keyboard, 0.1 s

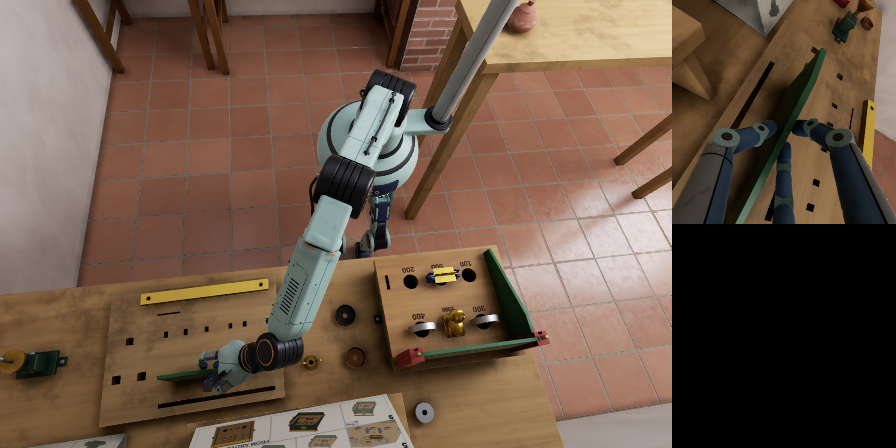R -229 968 71, -68 73 -10, -15 -1 99, 20, tips 0 -18 147, 16 9 147, -16 9 147. Base. Camera 1870, 6 90 43, 100 -7 0

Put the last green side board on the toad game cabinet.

> x15 thumb 0 -1 -3 index -3 -1 -4 middle 1 0 -3
